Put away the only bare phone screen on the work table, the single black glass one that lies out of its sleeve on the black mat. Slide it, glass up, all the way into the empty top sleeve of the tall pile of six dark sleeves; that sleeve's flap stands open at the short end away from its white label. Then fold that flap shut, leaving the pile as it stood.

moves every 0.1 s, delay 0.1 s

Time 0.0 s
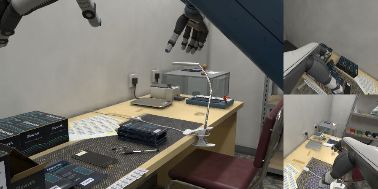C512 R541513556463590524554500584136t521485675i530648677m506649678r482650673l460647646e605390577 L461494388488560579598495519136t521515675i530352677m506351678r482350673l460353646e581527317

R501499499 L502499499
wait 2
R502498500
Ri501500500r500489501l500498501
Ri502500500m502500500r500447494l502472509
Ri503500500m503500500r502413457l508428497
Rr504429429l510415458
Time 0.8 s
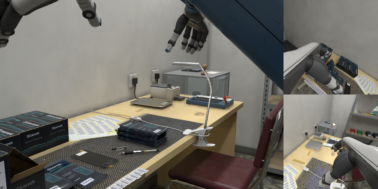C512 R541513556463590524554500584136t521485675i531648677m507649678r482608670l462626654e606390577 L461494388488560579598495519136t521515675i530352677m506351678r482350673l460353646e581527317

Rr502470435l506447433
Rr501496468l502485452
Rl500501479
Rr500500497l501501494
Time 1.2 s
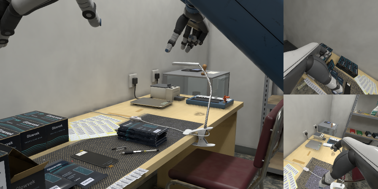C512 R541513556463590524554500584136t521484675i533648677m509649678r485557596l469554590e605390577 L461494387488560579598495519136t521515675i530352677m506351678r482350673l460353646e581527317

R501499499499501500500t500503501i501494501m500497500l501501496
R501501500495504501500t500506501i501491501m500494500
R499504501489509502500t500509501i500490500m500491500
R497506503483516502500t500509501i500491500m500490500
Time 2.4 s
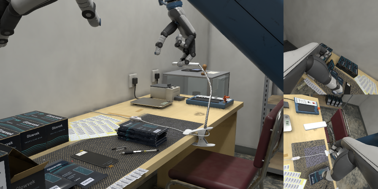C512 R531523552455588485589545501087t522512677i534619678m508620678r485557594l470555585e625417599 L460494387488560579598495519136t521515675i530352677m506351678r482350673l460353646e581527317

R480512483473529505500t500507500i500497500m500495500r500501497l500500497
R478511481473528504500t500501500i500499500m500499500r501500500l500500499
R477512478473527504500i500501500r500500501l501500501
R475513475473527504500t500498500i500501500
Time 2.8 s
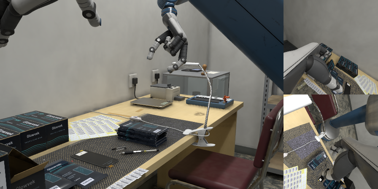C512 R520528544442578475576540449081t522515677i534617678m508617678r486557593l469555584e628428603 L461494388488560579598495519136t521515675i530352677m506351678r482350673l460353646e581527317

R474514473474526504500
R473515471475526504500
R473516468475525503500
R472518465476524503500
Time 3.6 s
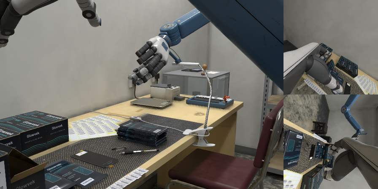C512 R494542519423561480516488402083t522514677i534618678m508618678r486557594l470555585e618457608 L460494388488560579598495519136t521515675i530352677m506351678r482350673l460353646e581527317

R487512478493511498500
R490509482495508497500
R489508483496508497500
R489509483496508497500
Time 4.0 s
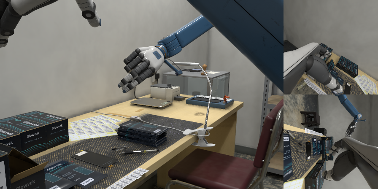C512 R488547511424564487498478403083t522514677i534618678m508618678r486557594l470555585e612465606 L461494387488560579598495519136t521515675i530352677m506351678r482350673l460353646e581527317

R490510483496508496500
R491510484497507495500
R491509484498507495500
R490509484499507494500
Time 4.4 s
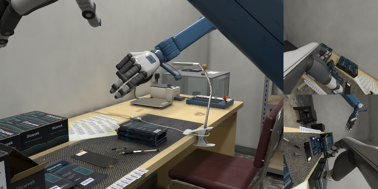C512 R483553506427568492486474405083t522514677i534618678m508618678r486557594l470555585e605472604 L460494387488560579598495519136t521515675i530352677m506351678r482350673l460353646e581527317

R491510484499507493500
R490511484499507493500e478518490
R486516480499509489500
R482522477500510485500
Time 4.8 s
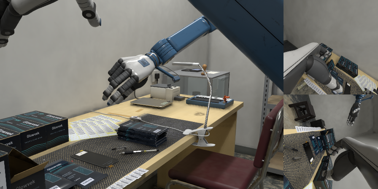C512 R478558500435576498473474407083t522514677i534618678m508618678r486557594l470555585e596478600 L460494387488560579598495519136t521515675i530352677m506351678r482350673l460353646e581527317

R478524474501511482500
R477529473502510478500e447521467
R474531474501510475500e443520460
R472532476500508474500e443517456
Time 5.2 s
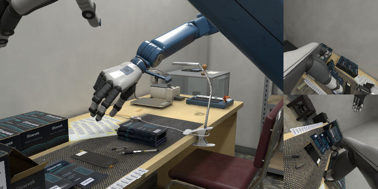C512 R470571491459591507454486412083t522514677i534618678m508618678r486557594l470555585e576486588 L460494388488560579598495519136t521515675i530352677m506351678r482350673l460353646e581527317

R472530479498506475500e447515454
R474525483496503479500
R476519488494502485500
R482513493494502491500
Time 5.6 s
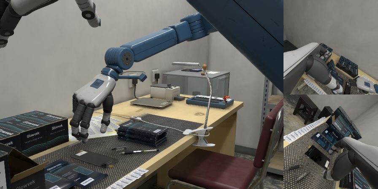C512 R460583483493600506446501416083t522514677i534618678m508618678r486557594l470555585e559491572 L460494387488560579598495519136t521515675i530352677m506351678r482350673l460353646e581527317

R488508496495502496500 L502498500
R495502498497501499500
R499500499
hold
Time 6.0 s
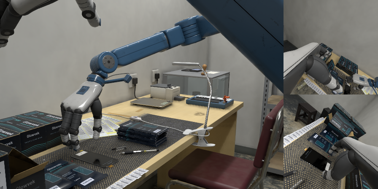C512 R456587481500600500445500416083t522514677i534618678m508618678r486557594l470555585e556494568 L460494388488560579598495519136t521515675i530352677m506351678r482350673l460353646e581527317

hold
L502499499
hold
R502498499
R502497499
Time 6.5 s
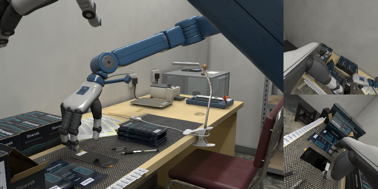C512 R456587481499600500445499417083t522514677i534618678m508618678r486557594l470555585e556494569 L460494388488560579598495519136t521515675i530352677m506351678r482350673l460353646e581527317

R502497500
hold
hold
hold
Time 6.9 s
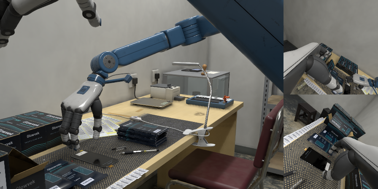C512 R456587481499600500445499417083t522514677i534618678m508618678r486557594l470555585e557494569 L461494388488560579598495519136t521515675i530352677m506351678r482350673l460353646e581527317

R502504498
R503510496
R505517495
R504519495
R504518497
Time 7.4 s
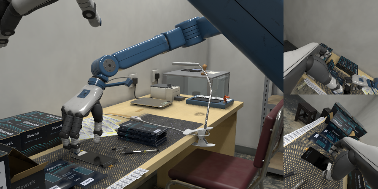C512 R457592480500600500445499417083t522514677i534618678m508618678r486557594l470555585e556497567 L461494388488560579598495519136t521515675i530352677m506351678r482350673l460353646e581527317

R503513498500501501500
R502508499
R502505499
R502505499t500501500
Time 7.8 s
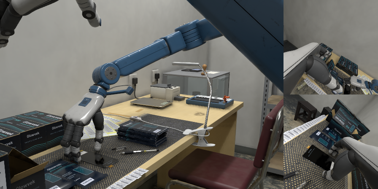C512 R457596479499600500444499417083t521513677i534618678m508618678r486557594l470555585e556499566 L461494388488560579598495519136t521515675i530352677m506351678r482350673l460353646e581527317

hold
hold
Rm501501500
Rt500502500
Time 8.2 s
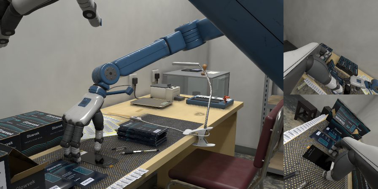C512 R457597479499600500444500417084t521513677i534618678m509618678r486557594l470555585e556499566 L461494387488560579598495519136t521515675i530352677m506351678r482350673l460353646e581527317

R502503500t500503500i500497500m500497500
R502501500t500507500i500494500m500494500
R502499500t500510500i500490500m500490500
Rt500512500i500489500m500490500
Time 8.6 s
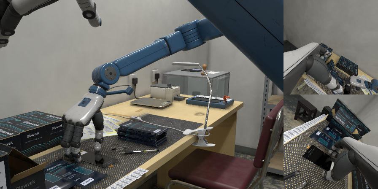C512 R457596480500600500444500417076t521515677i534613678m509612678r486557594l470555585e556499566 L460494388488560579598495519136t521515675i530352677m506351678r482350673l460353646e581527317

Rt500512500i500489500m500489500
R502500499t500511500i500489500m500490500
Rt500511500i500489500m500489500
Rt500512500i500489500m500489500 L501499499
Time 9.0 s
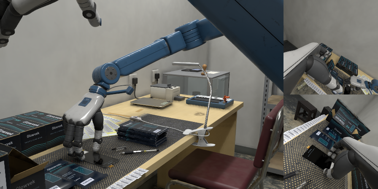C512 R457596480499600500444500417052t521525677i534598678m509599678r486557594l470555585e556499567 L461494388488560579598495519136t521515675i530352677m506351678r482350673l460353646e581527317

Rt500511500i500494500m500501500
Rt501503499i500499500m500498499
R502501500t501511498i499496499m500494498r500500498l500500498
R502499499t502520496i498490497m499489497r500500496l501500496e495500495
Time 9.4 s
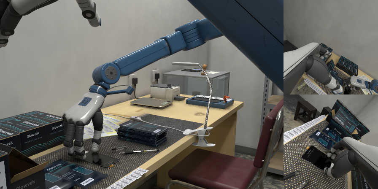C512 R457596479499600499444499417049t521527677i534595679m509599679r486557594l470555584e557499567 L460494388488560579598495519136t521515675i530352677m506351678r482350673l460353646e581527317

R502496499t503529494i498486496m499485495r500500496
R502493500r500500496l501501496
R501489499r500500496l501501496
R501484499r500501496
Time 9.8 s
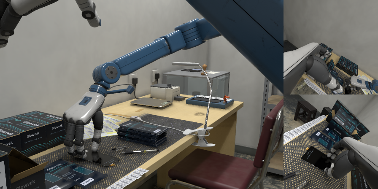C512 R458595480499600500444499417048t519527677i534594678m509598679r486557589l470556580e556498567 L460494388488560579598495519136t521515675i530352677m506351678r482350673l460353646e581527317

R501481499r500501496l500501497
R501478500r500501496l500501497
R502478500
R501479499r500501496l500501497
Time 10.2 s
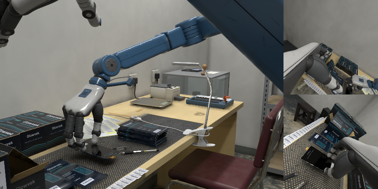C512 R458587480499600500444499417048t519527677i534594678m509598679r486558583l470558575e557494569 L460494388488560579598495519136t521515675i530352677m506351678r482350673l460353646e581527317

R501483499
R501490499
Rr499502499l500501499
hold
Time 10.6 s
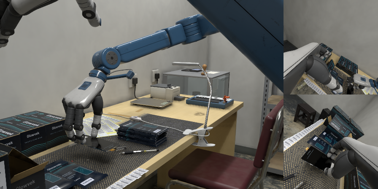C512 R458583479499600500444499417048t519527677i534594678m509598679r486559580l469559573e557493570 L460494388488560579598495519136t521515675i530352677m506351678r482350673l460353646e581527317

hold
Rr500502499
hold
R502498498
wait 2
R501498499
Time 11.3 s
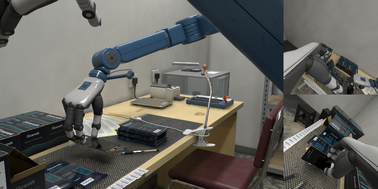C512 R458583479499600500444499417048t519527677i534594678m509598679r486561579l469559572e557493570 L460494388488560579598495519136t521515675i530352677m506351678r482350673l460353646e581527317

hold
hold
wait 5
R500498505
R499497512
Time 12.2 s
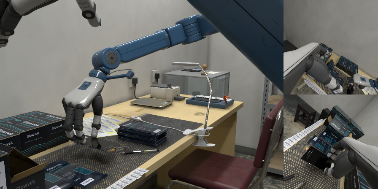C512 R458583479499600500444499417048t519527677i534594678m509598679r486561579l469559572e557493570 L460494388488560579598495519136t521515675i530352677m506351678r482350673l460353646e581527317

R496497524e502498503
R495497534e505497506
R492496544501500501500e506498507
R491495549e507500507
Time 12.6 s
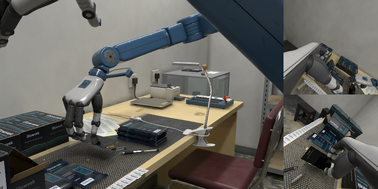C512 R455582490499600500444499417048t519527677i534594678m509598679r486561579l469559572e561491574 L460494388488560579598495519136t521515675i530352677m506351678r482350673l460353646e581527317

R491496552e506500506
R491496552501499501500
R490495552
R491496552
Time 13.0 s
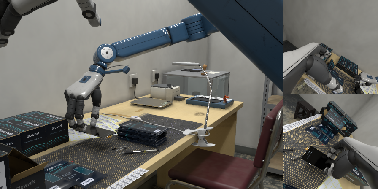C512 R451581511497600501445499416048t519527677i534594678m509598679r486561579l469559572e565490578 L460494388488560579598495519136t521515675i530352677m506351678r482350673l460353646e581527317

R494497549501500500500
R498498546
R504499541e505499504
R511501536e509497507
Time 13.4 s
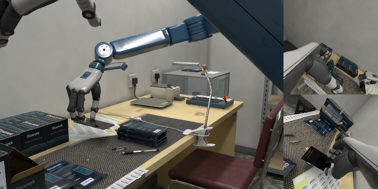C512 R449580531497600501446499416048t519527677i534594678m509598679r486561579l469559572e568491581 L460494388488560579598495519136t521515675i530352677m506351678r482350673l460353646e581527317

R515501530501500501500
R519502528
R518503524501500500500
R516502521
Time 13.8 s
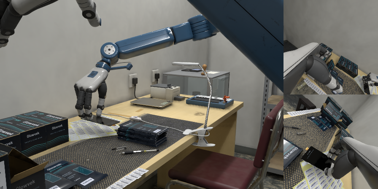C512 R455582544495600502446499416048t519527677i534594678m509598679r486561579l469559572e575489587 L460494388488560579598495519136t521515675i530352677m506351678r482350673l460353646e581527317

R511501515
R508501510
R505499504
hold
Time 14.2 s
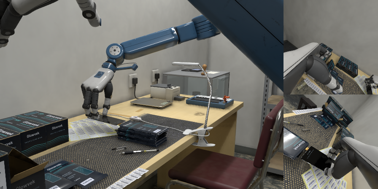C512 R458583550496600502446499416048t519527677i534594678m509598679r486561579l469559572e578488589 L460494388488560579598495519136t521515675i530352677m506351678r482350673l460353646e581527317

hold
R501498499
hold
hold
hold
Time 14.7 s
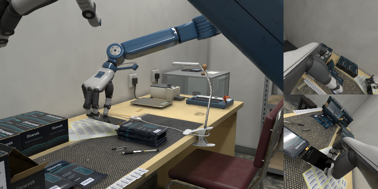C512 R459583550496600502445499416048t519527677i534594678m509598679r486561579l469559572e578488589 L460494388488560579598495519136t521515675i530352677m506351678r482350673l460353646e581527317

hold
R503498497
R505498495500501500500
R507498494
R508498495
R507499495
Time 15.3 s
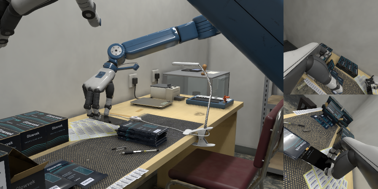C512 R460583548496600502445500417048t519527677i534594678m509598679r486561579l469559572e579487590 L460494388488560579598495519136t521515675i530352677m506351678r482350673l460353646e581527317

R506499496
R505500497
R504500498499500500500
R504500497
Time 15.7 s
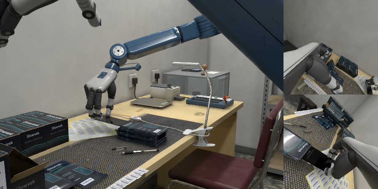C512 R462583547496600502445499417048t519527677i534594678m509598679r486561579l469559572e581487591 L460494388488560579598495519136t521515675i530352677m506351678r482350673l460353646e581527317

R504498498
R505498497500500499500
R505499498
R503499498
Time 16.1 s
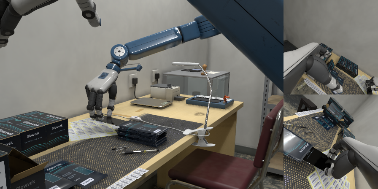C512 R463583546497600501445499417048t519527677i534594678m509598679r486561579l469559572e581487591 L460494388488560579598495519136t521515675i530352677m506351678r482350673l460353646e581527317

hold
hold
hold
hold
R504499498499499499500
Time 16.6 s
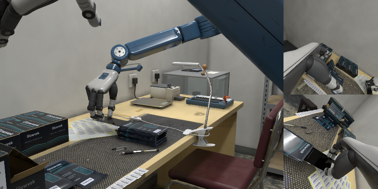C512 R464584546497600501445499417048t519527677i534594678m509598679r486561579l469559572e581487591 L460494388488560579598495519136t521515675i530352677m506351678r482350673l460353646e581527317

R508500496499499498500
R513501493499500498500
R516500490499500498500
R520500488499500499500
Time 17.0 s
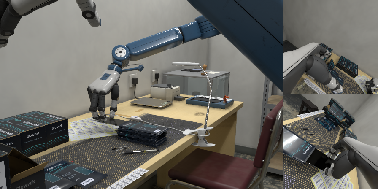C512 R468584544500600500445499416048t519527677i534594678m509598679r486561579l469559572e583487592 L460494388488560579598495519136t521515675i530352677m506351678r482350673l460353646e581527317

R522499486
R523499486
R522498486e506492505
R519498488e503495503
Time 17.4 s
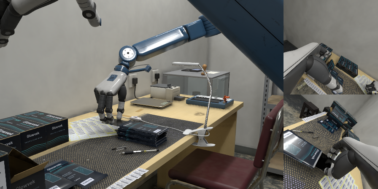C512 R477585538500600499445499416048t519527677i534594678m509598679r486561579l469559572e588484595 L461494388488560579598495519136t521515675i530352677m506351678r482350673l460353646e581527317

R515498490
R510499494
hold
hold
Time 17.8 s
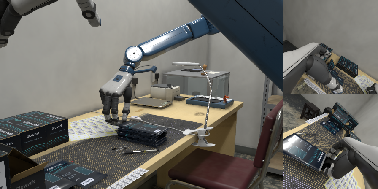C512 R481585536500600499445499416048t519527677i534594678m509598679r486561579l469559572e590482597 L460494388488560579598495519136t521515675i530352677m506351678r482350673l460353646e581527317

hold
Rt504523496i499493498m500491496r500500501l500500501
Rt503499502i500512502m500513501r500499502l501499502
Rt502473502i501538503m500538501r500498507l501498506
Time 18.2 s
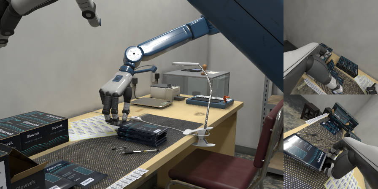C512 R481585536500600499445499416048t520529677i534597679m509601679r486561581l469559573e590482597 L460494388488560579598495519136t521515675i530352677m506351678r482350673l460353646e581527317

Rt501461499i500541501m500544499r500497508l501498506
Rt501467496i499530497
Rt501484497i499516497r500500503l500500502
Rr500500503l500500502
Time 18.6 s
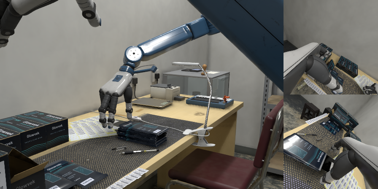C512 R480585536500600499445499416133t521489676i534642679m509645678r486558589l469557579e590482597 L460494388488560579598495519136t521515675i530352677m506351678r482350673l460353646e581527317

Rr500500503l500500502
Rr500500503l500500502
Rr500500503l501500502
R501496499r500499502
R501492499l501499501
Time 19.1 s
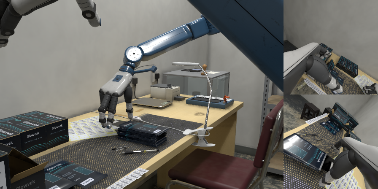C512 R481585536500600499445499416136t522487676i534645678m509645678r486558593l469557583e590482597 L460494388488560579598495519136t521515675i530352677m506351678r482350673l460353646e581527317

R501489499500501500500l500499501
R501488499500503500500l500499501
R501487500500508499500l500499501
R502485500500514499500
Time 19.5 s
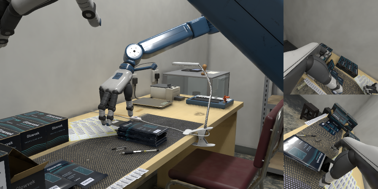C512 R480581536500600499443499418136t522487676i534645678m509645678r486557594l469556584e591480598 L460494388488560579598495519136t521515675i530352677m506351678r482350673l460353646e581527317

R502487500500519499500l501500501
R503492501501522499500
R503497501501524499500
R503499501500524499500
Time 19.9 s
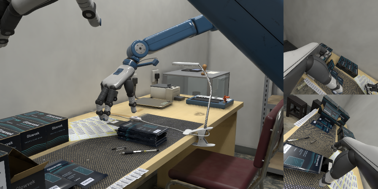C512 R481578536502600499425501434136t522487676i534645678m509645678r486557594l470555585e594477600 L461494388488560579598495519136t521515675i530352677m506351678r482350673l460353646e581527317

R503499500500523499500
R503499500501523499500
R503499500501524499500
R504500500501525499500
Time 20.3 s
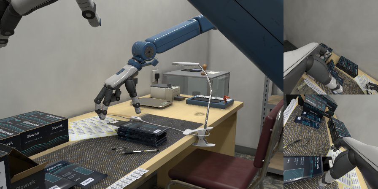C512 R482578537504600498406504467136t522487676i534645678m509645678r486557594l470556585e597476601 L460494388488560579598495519136t521515675i530352677m506351678r482350673l460353646e581527317

R504500501501526499500
R504500501502527498500
R503500501502527498500
R503500501502527498500
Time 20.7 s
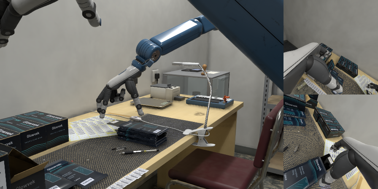C512 R483578538506600497400506504136t522487676i534645678m509645678r486557594l470556585e596477600 L460494388488560579598495519136t521515675i530352677m506351678r482350673l460353646e581527317

R503501501502526498500
R504502501501525498500
R504504501501523498500
R503508500501517497500
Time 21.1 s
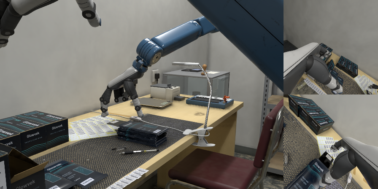C512 R484579539506600495409507540136t522487676i534645678m509645678r486557594l470556585e592481598 L460494388488560579598495519136t521515675i530352677m506351678r482350673l460353646e581527317

R503511499501511497500
R502512499501505497500
R502509499
R502505499
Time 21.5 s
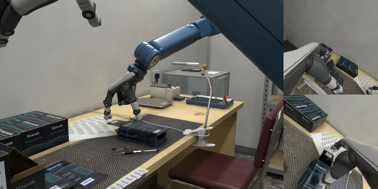C512 R484583539508599494415510552136t522487676i534645678m509645678r486557594l470556585e588484596 L460494388488560579598495519136t521515675i530352677m506351678r482350673l460353646e581527317

R502501499500500500500
hold
hold
hold
